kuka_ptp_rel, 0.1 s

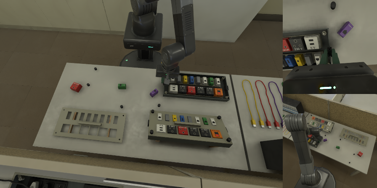R joints -31 42 103 0 35 31, 450 156 767, -1 0 -100, 0 -100 0, 13. Torso joints 380. Base. Camera 843 76 1430, -41 -6 -91, -10 99 -2

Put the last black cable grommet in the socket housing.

PTP_REL {A1 -0.05, A2 0.33, A3 0.02, A4 0.00, A5 -0.35, A6 0.05}
GRIP(0.0)
